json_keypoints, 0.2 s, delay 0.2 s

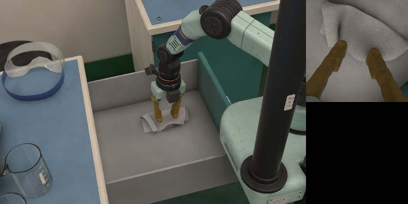R 321 245 46, -2 10 -99, 16 -98 -10, 33. Camera -449 408 889, 70 -11 -71, -23 -97 -7
{"arm": {"points": [322.5, 233.4, 165.9, 316.4, 271.2, 49.1, 324.6, 219.3, 43.8]}}

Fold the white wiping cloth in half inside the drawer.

{"arm": {"points": [321.8, 230.8, 157.6, 315.7, 268.8, 40.9, 324.0, 216.9, 35.6]}}
